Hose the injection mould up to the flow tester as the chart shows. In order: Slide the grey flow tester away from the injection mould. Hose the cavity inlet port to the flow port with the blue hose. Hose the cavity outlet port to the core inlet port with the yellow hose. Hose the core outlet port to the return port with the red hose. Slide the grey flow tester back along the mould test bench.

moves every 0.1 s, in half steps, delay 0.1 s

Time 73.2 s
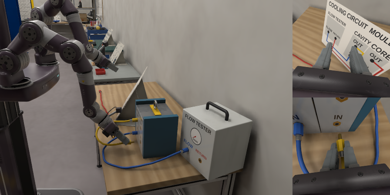C522 R479652490571570493520470407017e420544493 L451586596559557557556522420042e385493575

L465460599510484504500
L475470572508488504500
L483480544506492502500
R498498500 L490490520
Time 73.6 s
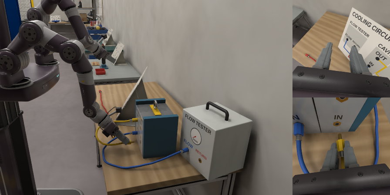C522 R479652490571570493520470407017e420544493 L444578617551556566562528427042e379488583

hold
hold
hold
hold
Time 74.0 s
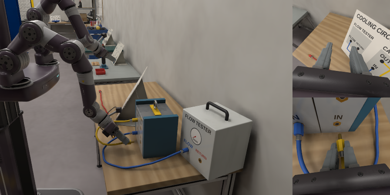C522 R479652490571570493520470407017e420544493 L443577619550555567564530429042e378488584

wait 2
R498498498
hold
L498498498
hold
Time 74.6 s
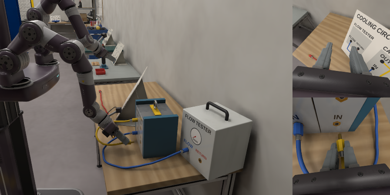C522 R479652490571570493520470407017e420544493 L443577619550555567564530429042e378488584

R500498502 L498498500e488508502
R506500504 Le488508502
R512502506
R520502508
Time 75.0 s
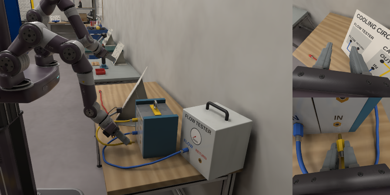C522 R480652490571570493520470407017e420545493 L443577619550555567564530429042e376489584

R522504508
R518502506
R514500504
R514498504
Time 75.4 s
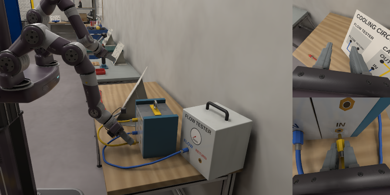C522 R485653492571570493520470407017e422547494 L444577619550555567564530429042e377489584

R514496504
R510498502
R508498502
R508500502
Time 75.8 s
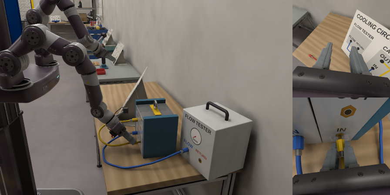C522 R487653492571570493520470407017e422548495 L443577619550554567564530429042e377489584

hold
hold
R510500502502498500500
R516500504
R522500504500500500500
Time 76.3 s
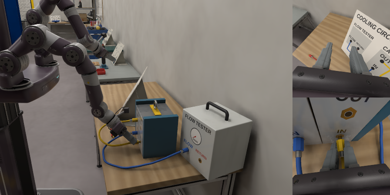C522 R488653493571570494521471407017e423548495 L443577619550555567564530429042e377489584

R524500506
R528500506
R532498505
R524498506
